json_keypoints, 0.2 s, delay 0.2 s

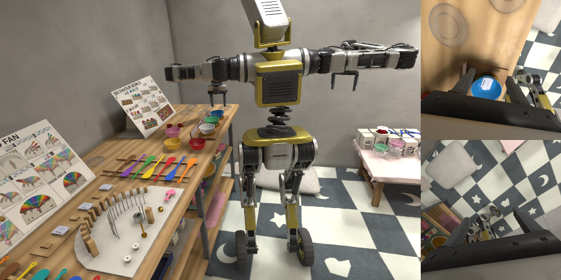R 265 -420 166, 0 -1 -100, -60 -80 0, 95. L 403 257 84, 0 0 -100, -23 -97 0, 68. Base. Camera -1094 213 552, 90 7 -43, 4 -100 -9
{"right": {"points": [265.1, -419.4, 286.3, 299.7, -374.1, 166.2, 231.1, -466.0, 166.4]}, "left": {"points": [403.1, 257.3, 203.7, 392.4, 214.3, 83.9, 413.0, 299.8, 83.6]}, "base": [0.0, 0.0, 0.000]}

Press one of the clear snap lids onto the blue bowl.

{"right": {"points": [264.9, -419.5, 286.5, 299.6, -374.1, 166.4, 231.0, -466.0, 166.6]}, "left": {"points": [499.3, 235.7, 194.5, 487.8, 193.0, 74.6, 509.9, 278.0, 74.4]}, "base": [-0.3, 0.1, 0.000]}
